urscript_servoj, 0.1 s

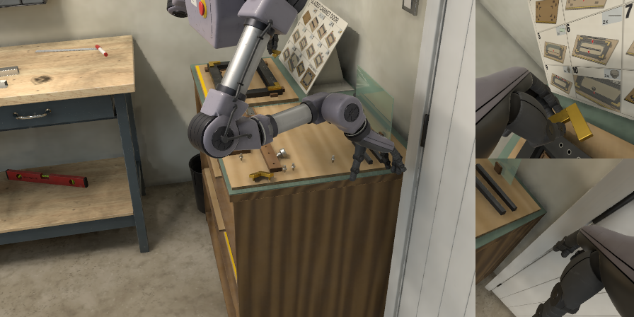R joints -42 14 136 0 -58 8, 257 -318 93, -1 -10 -100, 100 5 -2, 96, tips 15 -12 123, 26 105 124, 5 106 125, -16 106 122, -40 102 103. L joints -22 58 92 17 -46 71, 395 644 103, 6 2 -100, -70 -71 -6, 12, tips 14 -33 124, 22 -60 125, 5 -60 125, -12 -43 56, -28 -40 51. Torso joints 598. Base. Camera -459 -1317 843, 28 81 -51, 94 -35 -4
servoj([-0.7347, 0.2479, 2.3747, 0.0016, -1.0108, 0.1456]) # right
rq_move(0) # right
set_thumb([0.015, -0.012, 0.123]) # right
set_index([0.026, 0.105, 0.124]) # right
set_middle([0.005, 0.106, 0.125]) # right
set_ring([-0.016, 0.106, 0.122]) # right
set_little([-0.040, 0.102, 0.103]) # right
servoj([-0.3844, 1.0082, 1.6101, 0.3016, -0.7985, 1.2306]) # left
rq_move(222) # left
set_thumb([0.014, -0.033, 0.124]) # left
set_index([0.022, -0.060, 0.125]) # left
set_middle([0.005, -0.060, 0.125]) # left
set_ring([-0.012, -0.043, 0.056]) # left
set_little([-0.028, -0.040, 0.051]) # left
set_torso([0.598])
set_base([0.000, 0.000, 0.0000])

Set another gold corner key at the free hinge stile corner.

servoj([-0.3492, 0.9817, 1.5507, 0.2491, -0.8794, 1.3455]) # left
rq_move(254) # left
set_thumb([0.017, -0.055, 0.116]) # left
set_index([0.021, -0.048, 0.121]) # left
set_middle([0.005, -0.051, 0.121]) # left
set_ring([-0.012, -0.043, 0.055]) # left
